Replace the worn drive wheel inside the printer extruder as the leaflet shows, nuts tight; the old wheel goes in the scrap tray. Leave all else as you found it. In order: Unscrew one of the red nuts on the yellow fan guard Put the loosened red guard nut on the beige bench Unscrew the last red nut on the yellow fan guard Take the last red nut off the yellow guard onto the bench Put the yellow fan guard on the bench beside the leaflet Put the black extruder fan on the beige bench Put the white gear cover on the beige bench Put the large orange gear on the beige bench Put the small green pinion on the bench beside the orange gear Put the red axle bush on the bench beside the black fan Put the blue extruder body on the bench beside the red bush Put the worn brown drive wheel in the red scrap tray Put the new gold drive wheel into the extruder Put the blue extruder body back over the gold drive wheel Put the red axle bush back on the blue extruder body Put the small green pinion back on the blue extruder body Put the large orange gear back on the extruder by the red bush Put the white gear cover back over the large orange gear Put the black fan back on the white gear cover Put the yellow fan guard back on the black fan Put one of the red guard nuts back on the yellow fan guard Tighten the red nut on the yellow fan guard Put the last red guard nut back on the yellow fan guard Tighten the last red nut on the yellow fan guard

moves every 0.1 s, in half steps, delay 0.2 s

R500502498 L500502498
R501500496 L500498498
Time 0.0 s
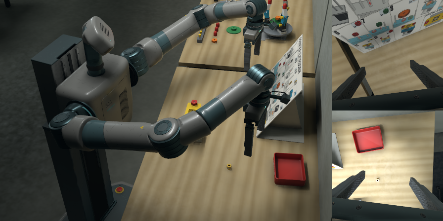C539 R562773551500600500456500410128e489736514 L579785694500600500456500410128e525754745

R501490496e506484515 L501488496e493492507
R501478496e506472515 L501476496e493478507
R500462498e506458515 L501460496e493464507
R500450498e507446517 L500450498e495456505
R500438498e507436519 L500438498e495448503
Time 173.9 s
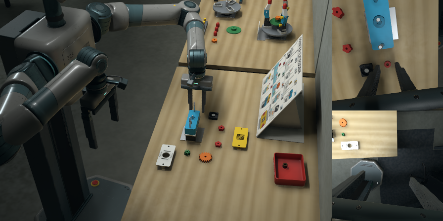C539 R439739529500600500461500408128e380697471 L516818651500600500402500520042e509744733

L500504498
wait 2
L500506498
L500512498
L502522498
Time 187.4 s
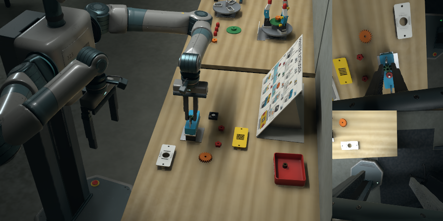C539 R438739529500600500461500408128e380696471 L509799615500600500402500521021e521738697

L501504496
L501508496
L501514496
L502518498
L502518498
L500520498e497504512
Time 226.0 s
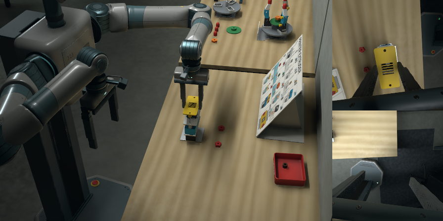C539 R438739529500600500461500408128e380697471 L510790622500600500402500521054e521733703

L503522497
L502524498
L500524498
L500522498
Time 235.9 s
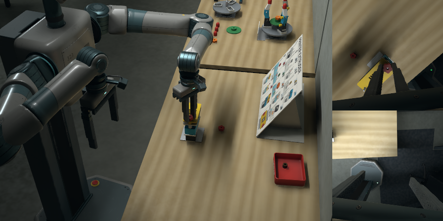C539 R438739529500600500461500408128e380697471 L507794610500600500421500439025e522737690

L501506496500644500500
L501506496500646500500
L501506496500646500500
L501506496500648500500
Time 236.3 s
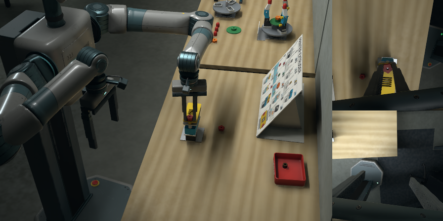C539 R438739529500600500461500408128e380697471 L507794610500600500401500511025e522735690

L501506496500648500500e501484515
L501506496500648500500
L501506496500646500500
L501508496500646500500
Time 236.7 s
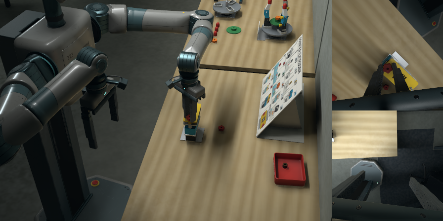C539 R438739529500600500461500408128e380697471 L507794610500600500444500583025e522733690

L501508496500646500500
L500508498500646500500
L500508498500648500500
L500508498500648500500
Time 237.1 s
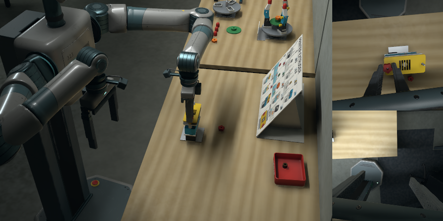C539 R438739529500600500461500408128e380696471 L507794610500600500525500597025e523731691

L500508498502648500500e500490510
L500508498502638500500e501488515
L500508498502598500500
L500508498500554500500
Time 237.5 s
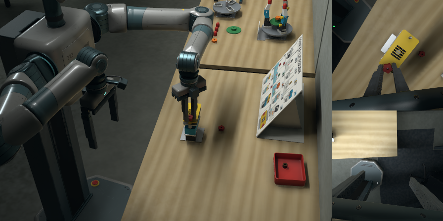C539 R438739529500600500461500408128e380696471 L507794610500600500590500544025e523730691

hold
hold
hold
hold
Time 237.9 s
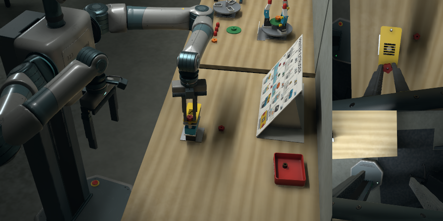C539 R438739529500600500461500408128e380697471 L507794610500600500600500502025e523729691

L500508498502500500514
hold
hold
hold
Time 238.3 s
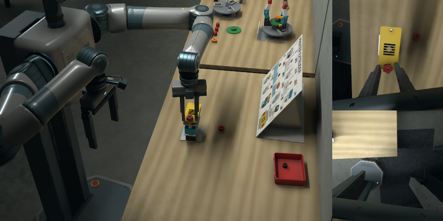C539 R438739529500600500461500408128e380697471 L507795610500600500600500501039e523729691

L501500496500476500500
L503500497500432500500
L503502497500390500500
L503502497500368500500
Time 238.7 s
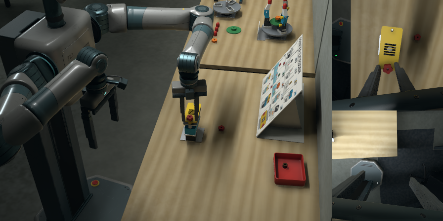C539 R439739529500600500461500408128e380697471 L507795610500600500600500504039e523729690

L500502498500362500500
L500500498500360500500
L500502498500360500500e499502516
L501502496500360500500
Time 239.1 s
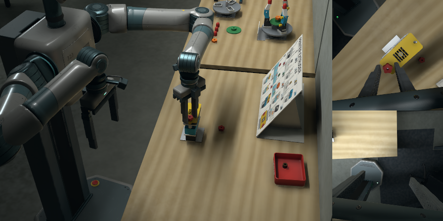C539 R439739529500600500461500408128e380697471 L507795610500600500567500574039e523731691

L501502496500360500500
L500502498502360500500
L500502498502360500500
L503502497502360500500
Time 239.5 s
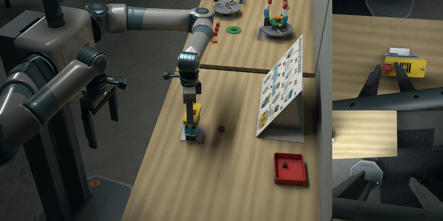C539 R438739529500600500461500408128e380696471 L507795610500600500491500600039e523732691

L503502497500360500500
L503502497500360500500
L500502498500360500500e498506510
L500502498502360500500
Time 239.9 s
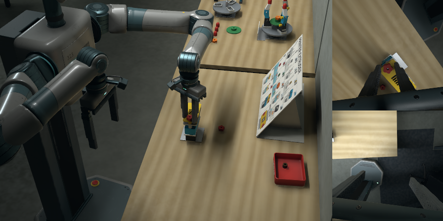C539 R438739529500600500461500408128e380696471 L507795609500600500420500561039e522734691

L500502498502360500500
L501502496500360500500
L503502497500360500500
L501502496500360500500
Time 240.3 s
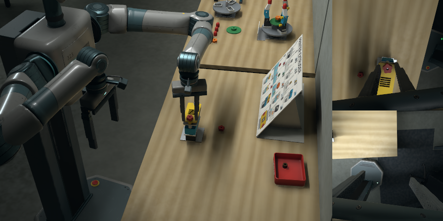C539 R438739529500600500461500408128e380696471 L507795610500600500402500482039e522735690

L500502498500360500500e498508510
L500502498500360500500
L502500498500360500500
L500502498500360500500
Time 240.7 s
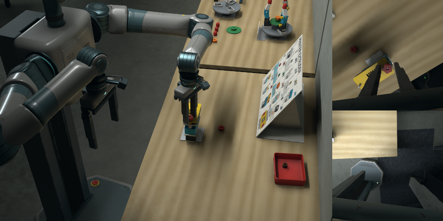C539 R439739529500600500461500408128e380696471 L507795610500600500446500416039e522738690

L501502496500360500500
L501502496500360500500
L501502496500360500500e498512512
L500502498500372500500
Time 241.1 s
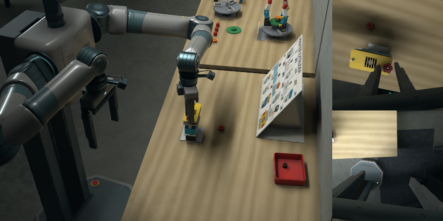C539 R438739529500600500461500408128e380696471 L507794610500600500516500401039e521740690

L501502496500414500500
hold
hold
L500504498500498500500
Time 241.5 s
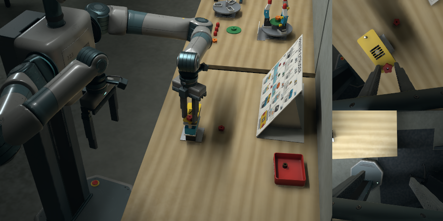C539 R438739529500600500461500408128e380697471 L507794610500600500580500440039e521742690

hold
hold
L502502498500500500475
hold
hold
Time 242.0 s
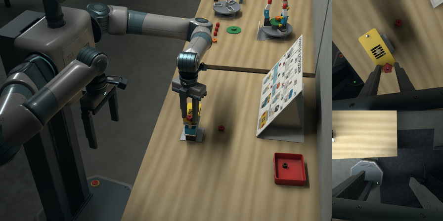C539 R439739529500600500461500408128e380697471 L507794610500600500582500442039e521742690

hold
L501502496500502500500
L501502496500534500500e507456516
L501502496500578502500e510426519
L501502496500616502500
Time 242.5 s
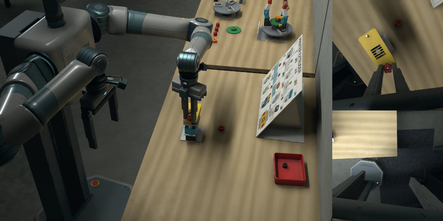C539 R438739529500600500461500408128e380696471 L507794610500600500581500441025e521742690

L501502496500634502500
L500502498500640500500
L500502498500640500500e500486510
L500502498500640500500
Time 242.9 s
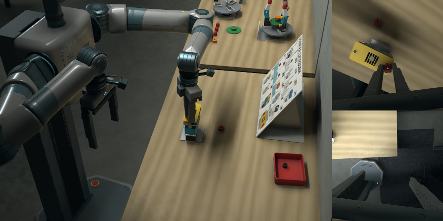C539 R438739529500600500461500408128e380696471 L507794610500600500529500404025e522733691

L501502496502640500500
L501502496500642500500
L501502496500642500500
L501502496500642500500
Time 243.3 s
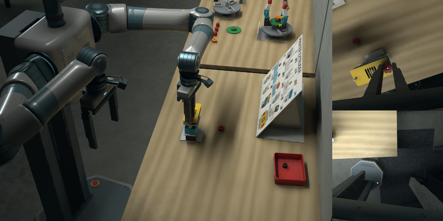C539 R439739529500600500461500408128e380696471 L507795610500600500449500414025e523731691

L503502497500640500500e500488510
L503502497500640500500
L503502497500640500500
L503502497500642500500
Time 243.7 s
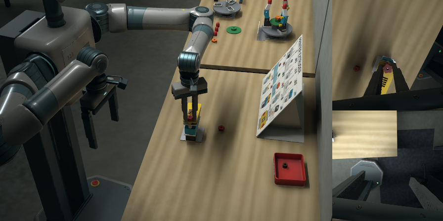C539 R439739529500600500461500408128e380696471 L507795610500600500405500470025e523730691

L503502497500642500500
L503502497500642500500e501490516
L503502497500640500500
L503502497500640500500
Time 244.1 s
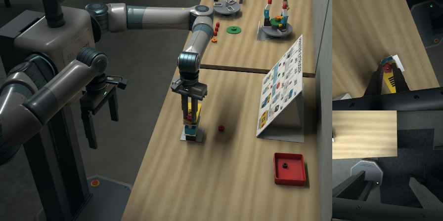C539 R438739529500600500461500408128e380696471 L507795610500600500419499559025e523729691

L503502497500640500500
L503502497498642500500e499490514
L503502497498642502500
L503502497500642502500
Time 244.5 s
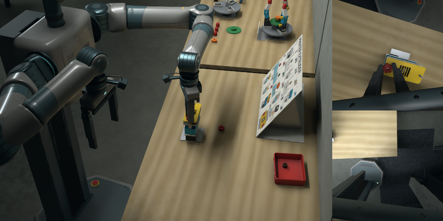C539 R438739529500600500461500408128e380696471 L507795610500600500479500598025e523728690

L503502497500640502500
L503502497498640500500
L503502497498640500500
L503502497498640500500e499492514
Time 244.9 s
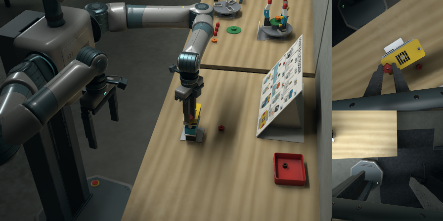C539 R438739529500600500461500408128e380696471 L507795610500600501566500575025e523726690

L503502497500620502500
L503502497500578502500
hold
hold
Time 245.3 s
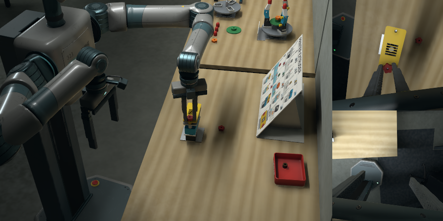C539 R438739529500600500461500408128e380696471 L507795610500600500600500508025e523725690

hold
hold
L503502497500498502514
hold
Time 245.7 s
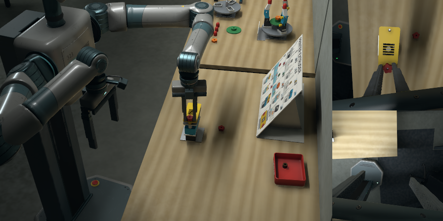C539 R438739529500600500461500408128e380696471 L507795610500600500600500498025e523725690

hold
L500502498500500500500
L500502498500480500500
L500502498500436500500
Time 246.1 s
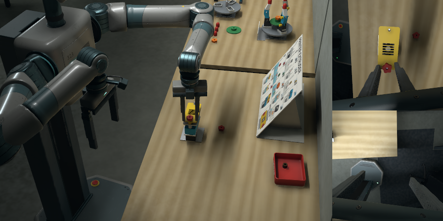C539 R439739529500600500461500408128e380696471 L508795609499600500600501499039e523725691

L500502498500394500500
L500504498500368500500e499500514
L500504498502362500500
L500502498502360500500
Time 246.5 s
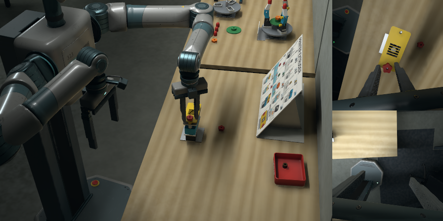C539 R438739529500600500461500408128e380696471 L507795610500600500593500537039e523726691

L501502496502360500500
L503502497500360500500
L503502497500360500500
L502502498500360500500e499504516
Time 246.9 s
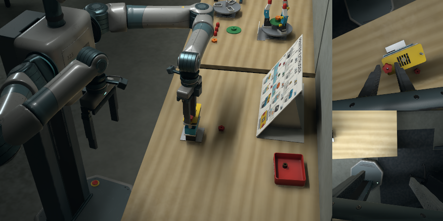C539 R438739529500600500461500408128e380696471 L507795610500600500536500593039e523726691

L500502498502360500500
L501502496502360500500
L501502496502360500500
L501502496502360500500e499504512
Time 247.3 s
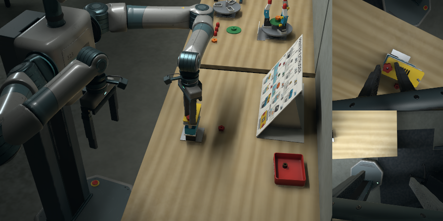C539 R439739529500600500461500408128e380696471 L508795610500600500455500589039e523728691

L500504498502358500500
L500502498500358500500
L500502498500360500500
L503502497500360500500
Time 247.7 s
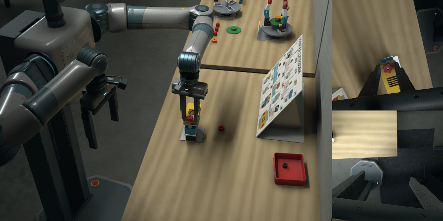C539 R438739529500600500461500408128e380696471 L507795610500600500404500527039e523729691

L503502497502360500500e499502512
L503502497502360500500
L500502498502360500500
L500502498500360500500
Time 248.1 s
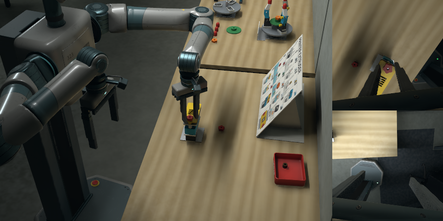C539 R438739529500600500461500408128e380696471 L508795610500600500410500457039e523731691

L500504498500360500500
L500504498500360500500
L501502496500360500500e499506514
L501502496500360500500
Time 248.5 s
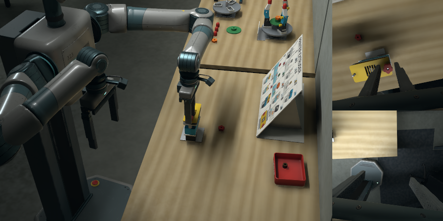C539 R438739529500600500461500408128e380696471 L508795610500600500481500402039e523732691

L501502496500360500500
L500502498500370502500
L502502498500410500500
L502502498500452500500
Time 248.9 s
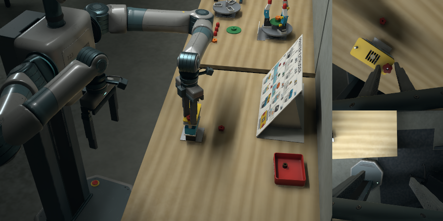C539 R438739529500600500461500408128e380697471 L507795610500600500551500414039e522733691

hold
hold
hold
L501502496502502500475
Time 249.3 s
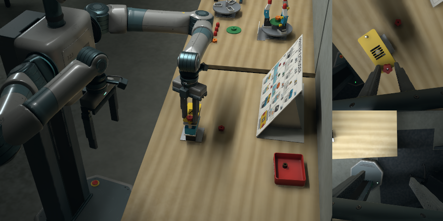C539 R439739529500600500461500408128e380697471 L508795610500600500581500441039e522735691

hold
hold
hold
hold
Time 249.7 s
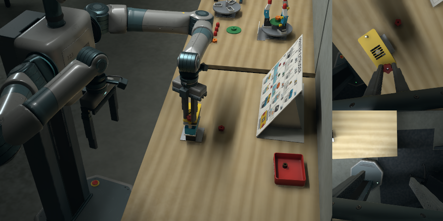C539 R438739529500600500461500408128e380697471 L507795610500600500580500441025e522735691

L503502497500528500500
L503502497500574502500e501486516
L503502497500614502500
L501502496500634500500
L501502496500640500500
L501502496500640500500
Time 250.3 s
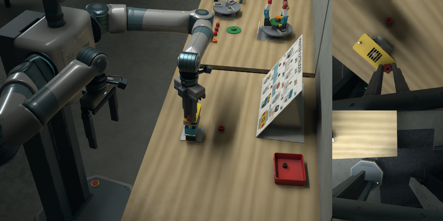C539 R438739529500600500461500408128e380696471 L507795610500600500556500417025e522733691

L501502496500640500500
L501502496500640500500
L501504496500640500500e501486515
L501504496500642500500
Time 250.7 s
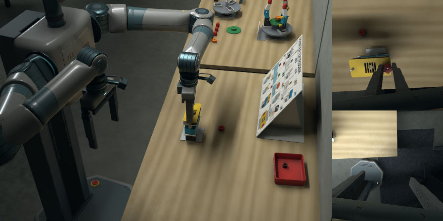C539 R439739529500600500461500408128e380696471 L507795610500600500478500402025e523732691

L501504496500642500500
L500504498500642500500
L500504498500640500500
L502504498500640500500
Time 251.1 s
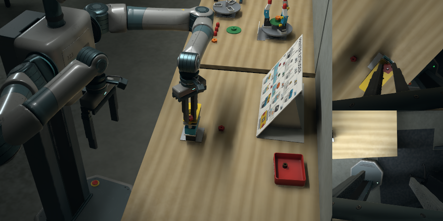C539 R438739529500600500461500408128e380697471 L507795609500600500419500442025e523730691

L503504497500640502500
L503504497500640502500e500486510
L503504497500640500500
L503504497500642500500
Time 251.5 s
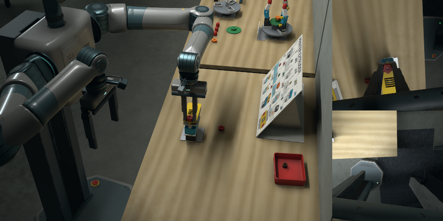C539 R438739529500600500461500408128e380697471 L507795609500600500405500531025e523729691

L503504497500642500500
L503504497500642502500
L503504497500640502500
L503504497500640502500
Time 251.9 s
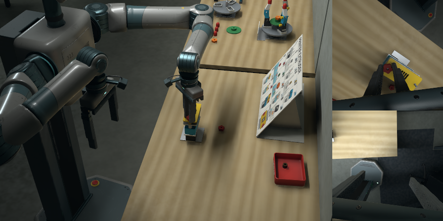C539 R438739529500600500461500408128e380696471 L507795610500600500459500591025e523727691

L503504497500640500500e499492512
L503504497500640500500
L503504495500642500500
L503504495500642500500
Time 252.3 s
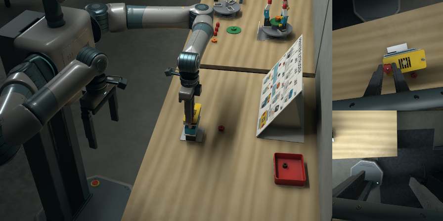C539 R438739529500600500461500408128e380696471 L507795610500600500539500592025e523727691

L503504495500642502500
L501504494500624502500e500490510
L501504494500580502500
L501504494500538502500
